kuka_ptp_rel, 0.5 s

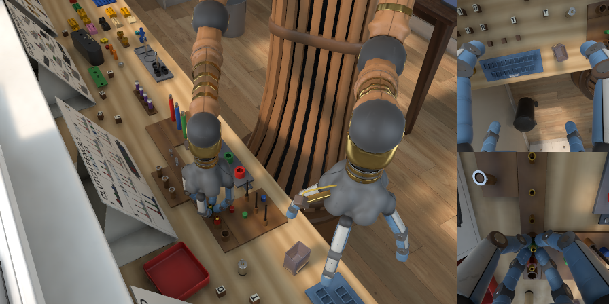R joints -1 25 -29 68 11 -89 -74, 675 -35 49, 0 0 -100, -20 98 0, 16, tips 0 -17 179, 18 0 179, 0 18 179, -17 0 180. L joints 6 36 2 80 -2 -115 82, 766 328 281, 0 0 -100, 0 -100 0, 195, tips 0 110 179, 110 0 179, 0 -110 179, -110 0 179. Torso joints 511. Camera 1302 361 1020, -61 -33 -72, -45 89 -2

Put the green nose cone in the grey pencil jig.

R: PTP_REL {A1 2.06, A2 -0.16, A3 -1.79, A4 5.89, A5 0.63, A6 -5.27, A7 0.79}
R: GRIP(0.0)
R: SET_thumb({thumb_x 0.0, thumb_y 10.7, thumb_z -6.9})
R: SET_index({index_x -17.1, index_y 0.0, index_z -11.0})
R: SET_middle({middle_x 0.2, middle_y -17.1, middle_z -10.7})
R: SET_ring({ring_x 17.0, ring_y 0.6, ring_z -11.7})
